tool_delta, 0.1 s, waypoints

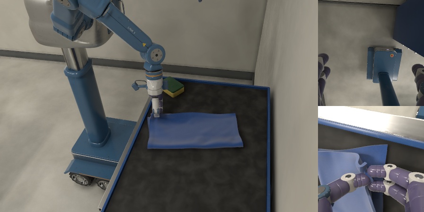R -66 732 759, -1 95 -30, 2 30 95, 0, tips 0 -9 130, 12 3 131, -12 3 131. L 165 520 1351, 0 100 0, -27 0 -96, 126, tips 0 75 145, 12 -74 147, -12 -74 147. Camera 766, -6 67 74, 100 8 0

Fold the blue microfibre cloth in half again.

R503501499504500498501t500514490i500489494m500490493 L500500500500500500500
